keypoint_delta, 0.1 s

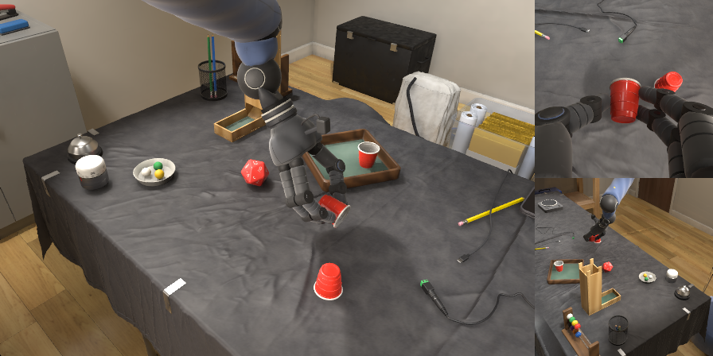R 111 531 625, 48 78 -39, -63 0 -78, 33, tips 0 -29 177, 15 29 178, -15 24 178. Camera 623, 0 60 80, 100 1 0

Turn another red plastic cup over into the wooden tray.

R483532518515476478536476498t500504498i500498500m500495499
